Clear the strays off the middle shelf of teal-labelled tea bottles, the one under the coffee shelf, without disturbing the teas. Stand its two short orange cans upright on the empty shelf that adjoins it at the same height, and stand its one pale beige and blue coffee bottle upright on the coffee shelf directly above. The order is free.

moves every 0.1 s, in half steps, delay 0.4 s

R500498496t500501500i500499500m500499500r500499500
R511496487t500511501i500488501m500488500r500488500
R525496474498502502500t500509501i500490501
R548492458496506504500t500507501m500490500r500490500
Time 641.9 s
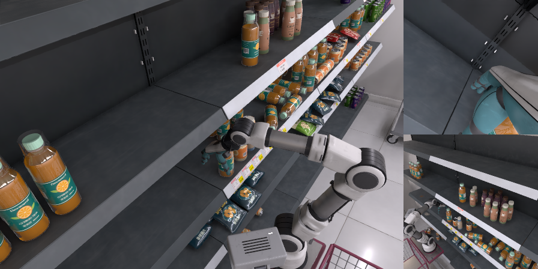C537 R495699458500600500421500561096t515488623i521606624m504606625r487607622e606662408

R567490448493510505500m500501500
R589488452489514509500t500511501i500494501m500498500
R602486464485518515500t500503500i500497500
R606486488482522518500t500510501i500494501m500495500
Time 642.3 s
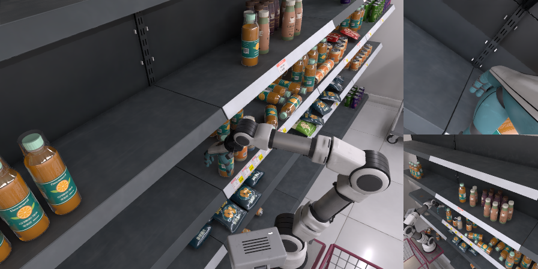C537 R498699455499600499422500562083t515497624i521595625m504595625r487596622e609663407

R597486513480524518500t500499500i500501500m500499500e563560470
R587486539480524520500t500497499i500502499
R575488556482524522500
R568490569484526523500
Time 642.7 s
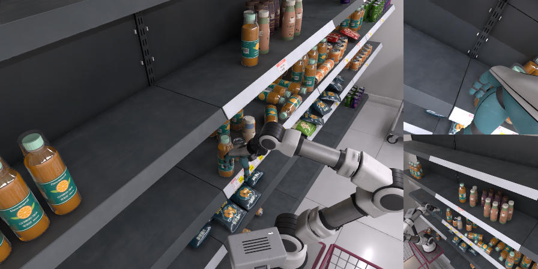C537 R517696447490599491429499571073t515504625i521591626m504593625r488593622e624674398

R561490576484526523500
R556492586486526525500e512512501
R551494591487526527500e511508509
R547494595489526527500e507502513
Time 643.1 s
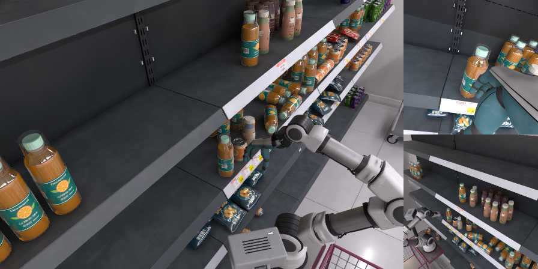C537 R533694455472594481443500582075t515502624i521592625m504592625r488593622e635686392

R543496599489528527500e502496516
R538500604491528527500e502494524
R534502606493528527500e503492530
R530502603495526526500
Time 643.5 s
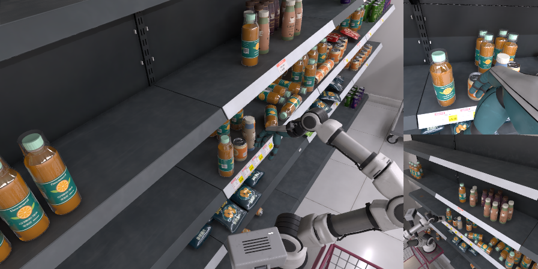C537 R544693474451584478459500591076t515502624i521592625m504592625r488593622e638689392

R528506603495526528500
R525508597497524526500
R520510584498522522500
R512508563500518516500
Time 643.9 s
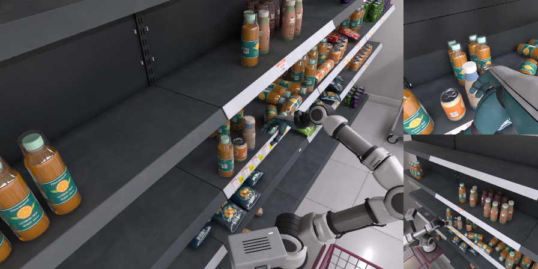C537 R552693496432571483477500597076t515502624i521593625m504592625r488593622e639688398

R506506543501512512500
R504504524501508508500
hold
hold
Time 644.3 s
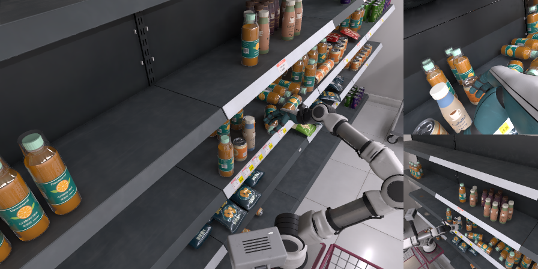C537 R556695516419558493492501600076t515502624i521593625m504592625r488593622e640686405

hold
hold
hold
R500496496
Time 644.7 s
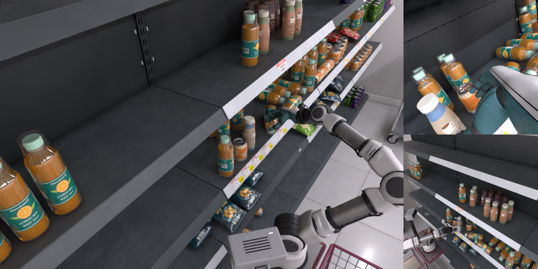C537 R557696521416554497497500600076t515502624i521593625m504592625r488593622e640686408

R501494494
R501494492
R501494494
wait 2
R486510497
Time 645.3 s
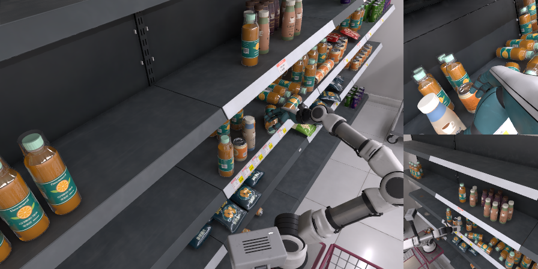C537 R557695521416554497497500600076t515502624i521593625m504592625r488593622e640686408

R468524497
R446538495
R434546494500500498500
R432546493
R440538494
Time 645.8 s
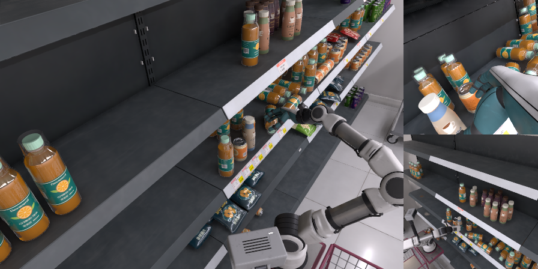C537 R557695521416554497497500600076t515502624i521593625m504592625r488593622e640686408

R452528495
R470518495
R484508494
hold
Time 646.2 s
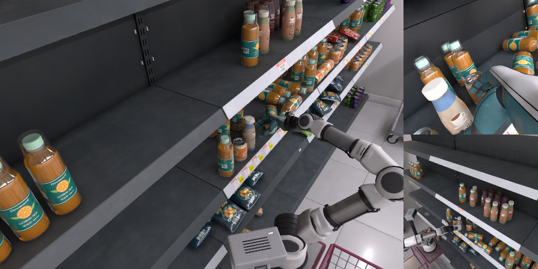C537 R544705520416555497496500600076t515502624i521593625m504592625r488593622e637682411

hold
hold
R502496498t500506500i500493500m500495500r500496500
R502496498502500502500
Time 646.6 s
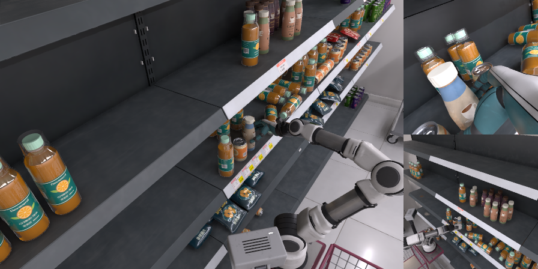C537 R536710520416555497497500600076t515502624i521593625m504592625r488593622e634679414

Rt500506500i500493500m500495500r500496500
R500496496t500505500i500494500m500495500r500495500
Rt500505500i500494500m500495500
Rt500505500i500494500m500495500r500495500
Rt500504500i500495500m500495500r500495500
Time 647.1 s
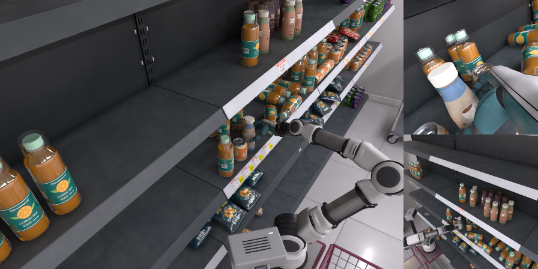C537 R536710520416554497497499600065t515507624i521586625m504588625r488589622e634680414

Rt500504500i500495500m500495500r500495500
Rt500499500i500501500m500495500r500495500
Ri500501500m500495500r500495500
Rt500506500i500497500m500499500r500493500
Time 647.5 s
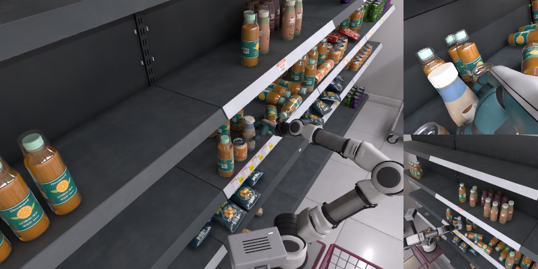C537 R536710520416554497497499600054t515512624i521580625m504582625r488584622e635680414

Rt501522497i500489499m500496499
Rt502534493i499482497m500492498
Rt503536491i499480496m500489497
Rt503536490i499477495m500487496r500494499
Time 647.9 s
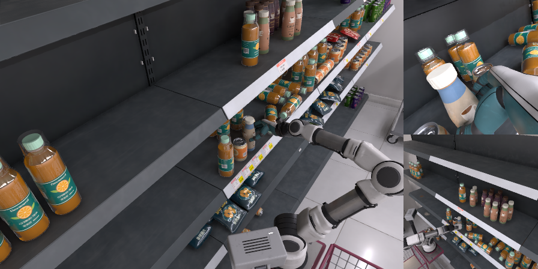C537 R536710520416554497497499600052t515511624i521579625m504577626r488577622e635680414

hold
hold
Rt502536489r500495499
hold
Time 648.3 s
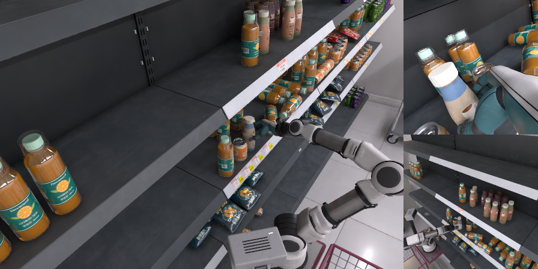C537 R536710520416554497497499600047t515516624i521578625m504578626r488573622e635680414

R500492496
R500486496
R500480496
R502476496
R505478494
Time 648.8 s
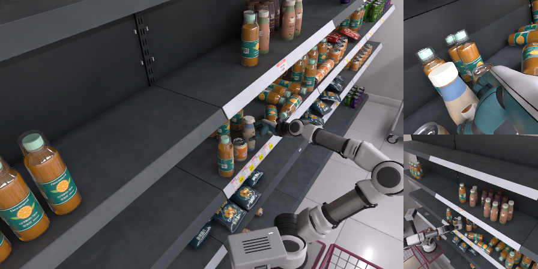C537 R536710520416554497497499600046t516516625i521577625m503577625r487572622e635680414

R505482494
Re504504500
hold
R500496496500500500500t501535490i500476495m501489498r501499500
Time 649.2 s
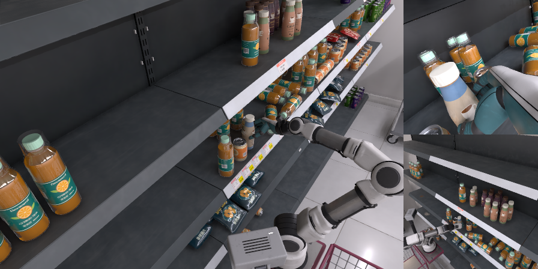C537 R536707520416554497497499600046t516516624i521578625m503576625r487569621e634679413

hold
R503494494
R513490485
R527482474
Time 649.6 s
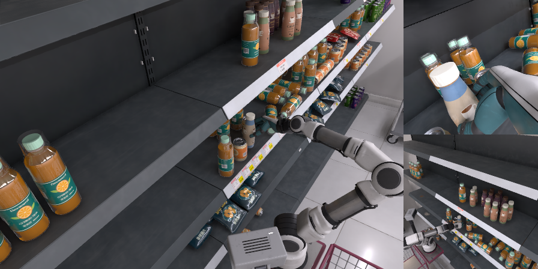C537 R537705520416554497497499600046t516516624i521578625m503576625r487569621e634680413

R542470460500502500500r500497499
R553458447500504500500
R558442439500504500500
R561428436500504500500e503528424
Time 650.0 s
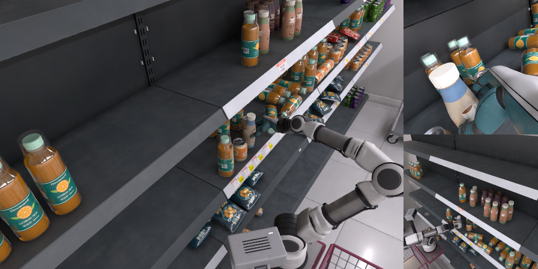C537 R538704519416554497497500600046t514516624i522577626m504576625r488570622e635680411

R554418437500506498500e494522433
R548412442500506498500
R539404446500506500500t504535490i498476494
R533398451500508500500
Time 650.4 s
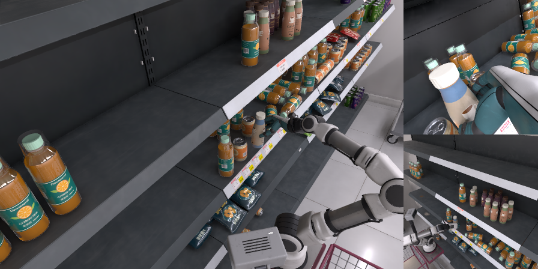C537 R548696510416554500499500600046t514516624i522577626m504576625r488570622e636685397

R524394456500508500500
R518392462500508500500
R511386465500508500500
R505388468500508500500e459464504
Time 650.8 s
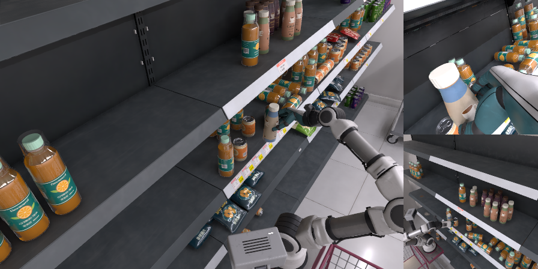C537 R557681499416555503504499600046t514516624i522577626m504576625r488570621e633688385

R499384472500510500500e456460514
R492386477500510500500
R484388482500510500500
R477388488500510500500
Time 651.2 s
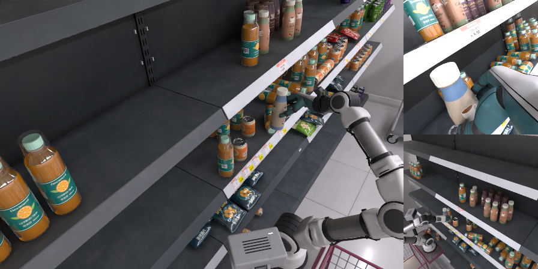C537 R562657490417555509511500599046t515516624i521577626m504576625r488569621e625683380

R466386495500510500500
R458392500500510500500
R447400509500512500500
R436406516500512500500
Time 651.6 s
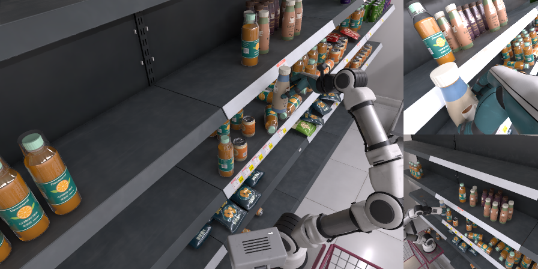C537 R561634486418556515518500598046t515516624i521577626m504576625r488569621e615674383

R421422526502512500500
R412440534502512500500
R408468541500510500500
R409492543500510500500
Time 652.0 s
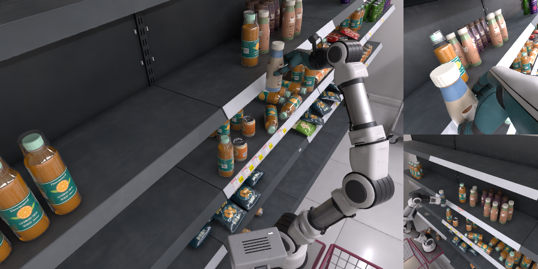C537 R553612487420556521526500597046t515516624i521577626m504576625r488569621e599662394

R424514537i500476494m501489497r500499500
R443528525502504500500
R469530513
R481528506500502500500
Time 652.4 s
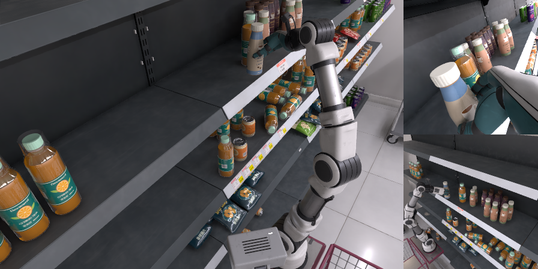C537 R536600495423557528534500594046t515516624i521577626m504576625r488569621e582654407

R494520499500502502500
R498518496
R503508494
hold
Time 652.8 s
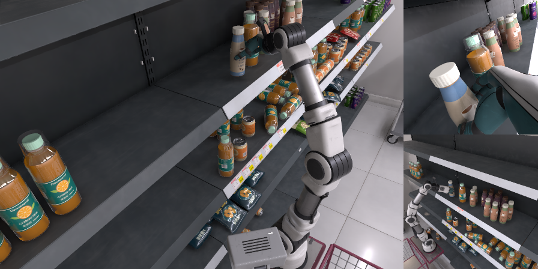C537 R523605502424557531537500593046t515516624i522577626m504576625r487570621e578654408

hold
hold
Rt501527494i498482496m500492498r499500500
Rt500509499i499494499m500497499r499500500
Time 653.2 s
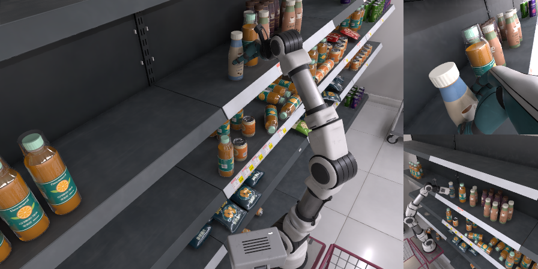C537 R522608502424557531538500592046t515516624i522577626m505576625r487569621e580655404

Rt500499500i500501500m500501500r500501500
Rt500497500i501503500m500503500r501504500
Rt500496500i500505500m500505500r501506500
Rt500484499i500516500m500516500r500521500
Rt500482500i499517500m500517500r500519501
Rt500488500i499510500r500517500
Rr500508499
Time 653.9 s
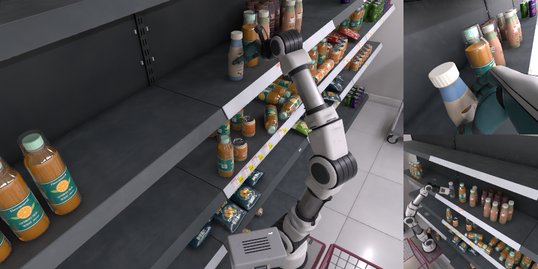C537 R522608502424557531538500592049t516514625i522579626m504578625r487570621e580655405

Rt499501500
Rr500502500
Rr500501500
hold
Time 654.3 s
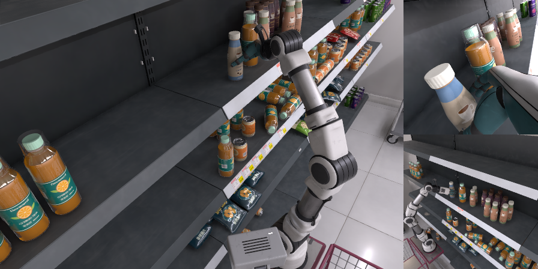C537 R522609502424557531538500592085t516496625i521597626m504595626r487592622e580655405

hold
R503496494
R513488491
R525480486
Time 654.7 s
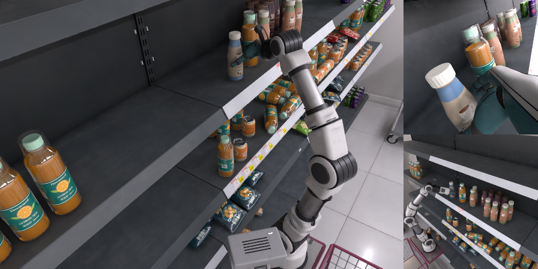C537 R522609502424557531538500592084t515497625i521596626m504596625r487597622e580655405

R540470480
R555460473
R564458466e511500513
R566460464
R558468465
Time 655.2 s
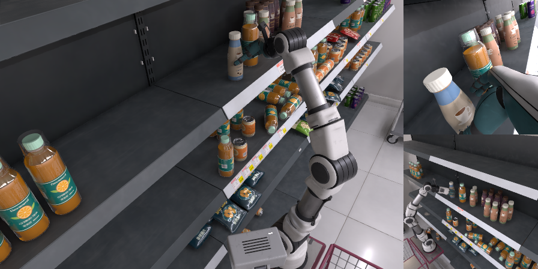C537 R525606501424557531538500592084t515497625i521596626m504596625r487597621e580655405

R549474469
R537480475
R526486482
R513492489
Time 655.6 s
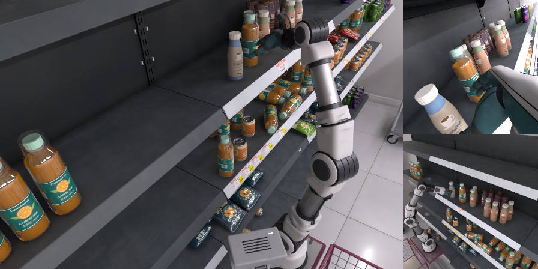C537 R538598495424557531538500592084t515497625i521596626m504596625r487597621e582655407

hold
hold
R507514491500500498500t500499500i500501500m500501500r500501500
R515534487
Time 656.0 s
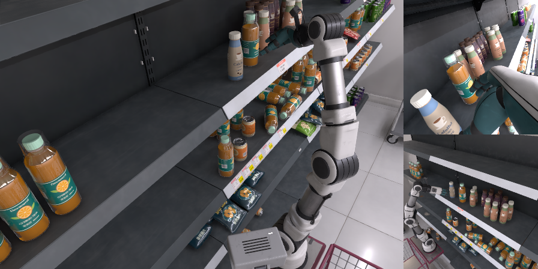C537 R545595491424557531538500592084t515497625i521596626m504596625r487597621e583654408

R524558478498502496500
R524578476497502494500
R527594474497502492500
R526598478497502492500
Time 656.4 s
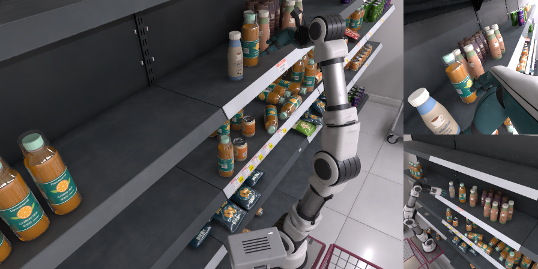C537 R546598491424557531538500592085t515497625i521597626m504597625r487597621e584655407

R524602480497502490500
R518602484497502490500
R509604491497502490500e531538449
R504604496495502491500
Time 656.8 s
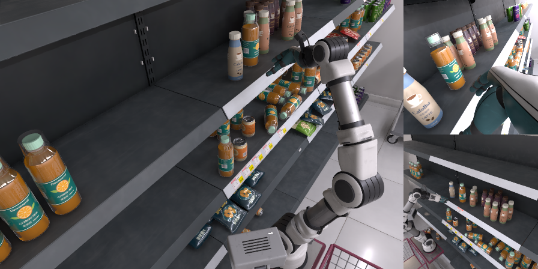C537 R551615487427561531539500592086t515496625i521597626m504597625r487598621e594661391

R496604502495500491500
R489604505497500494500
R483604510499500494500
R480602516499500494500
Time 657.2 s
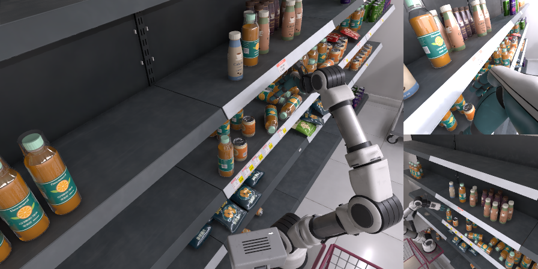C537 R554638485432566530540499592086t515496625i521597626m504597625r487598621e601670377

R476602520
R472600521498500498500e501506492
R468596521e498502498
R468592523
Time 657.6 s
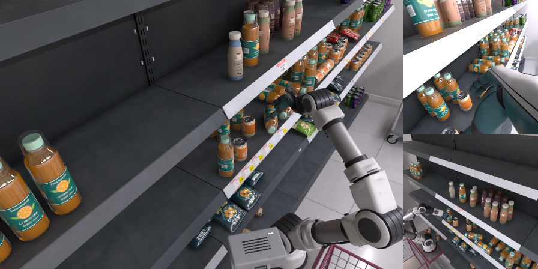C537 R551660488435570529540500592086t515496625i521597626m504597625r487598621e604675370

R470582521
R476566518500498500500
R483548512
R487532509
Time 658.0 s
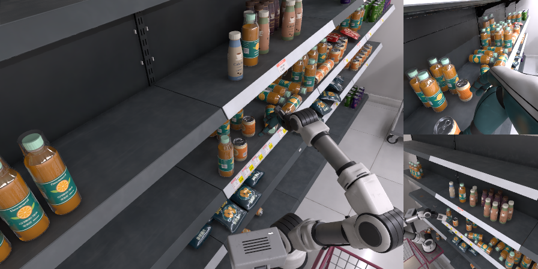C537 R545681493436571528540500592086t515496625i521597626m504597625r487598621e604676368

R494512501
R498502498
hold
hold
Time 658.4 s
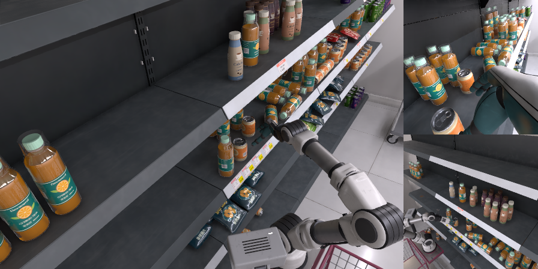C537 R541694497435571527539500592086t515496625i521597626m504597625r487598621e602675369

R490510501
R475526508502500502500
R456544514
R446554519
R446556519
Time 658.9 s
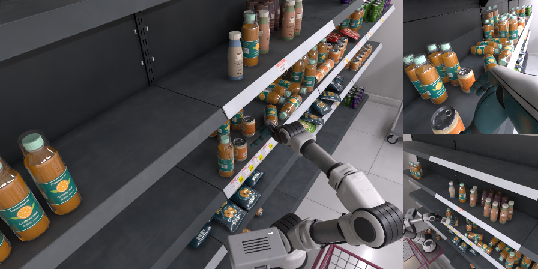C537 R539696497435571527539500592086t515496625i521597626m504597625r487598621e601674369

R454550518
R465536513
R477522506
R490510501
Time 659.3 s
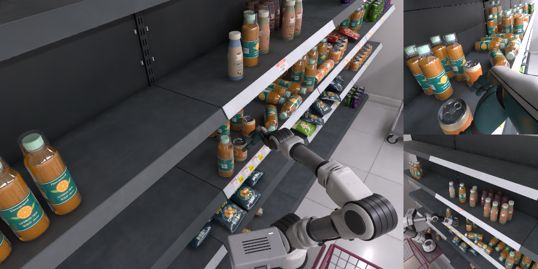C537 R530706501435571528539500592086t515496625i521597626m504597625r487598621e596670372

hold
R500498498
hold
hold
